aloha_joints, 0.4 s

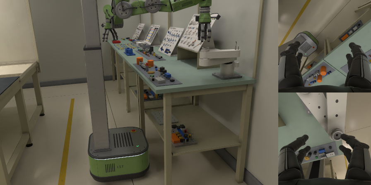R joints 12 6 80 19 131 133 -139, 561 -305 1037, 0 0 -100, -21 -98 0, 86, tips 18 -51 147, 18 51 147, -18 51 147, -18 -51 147. L joints 100 -31 73 72 115 154 -118, 22 537 990, 0 0 -100, 68 73 0, 126, tips 18 74 147, 18 -74 147, -18 -74 147, -18 74 147. Torso joints 804. Base. Camera -46 -1751 1196, 13 94 -30, 99 -15 -4
[1.746, -0.535, 1.274, 1.264, 2.012, 2.683, -2.062, 1.00, 0.018, 0.074, 0.147, 0.018, -0.074, 0.147, -0.018, -0.074, 0.147, -0.018, 0.074, 0.147, 0.218, 0.100, 1.396, 0.334, 2.288, 2.315, -2.427, 0.68, 0.018, -0.051, 0.147, 0.018, 0.051, 0.147, -0.018, 0.051, 0.147, -0.018, -0.051, 0.147, 0.804, 0.000, 0.000, 0.000]

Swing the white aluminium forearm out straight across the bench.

[1.749, -0.529, 1.273, 1.258, 2.013, 2.682, -2.064, 1.00, 0.018, 0.074, 0.147, 0.018, -0.074, 0.147, -0.018, -0.074, 0.147, -0.018, 0.074, 0.147, 0.217, 0.092, 1.405, 0.336, 2.285, 2.318, -2.427, 0.68, 0.018, -0.051, 0.147, 0.018, 0.051, 0.147, -0.018, 0.051, 0.147, -0.018, -0.051, 0.147, 0.804, 0.063, -0.070, 0.036]
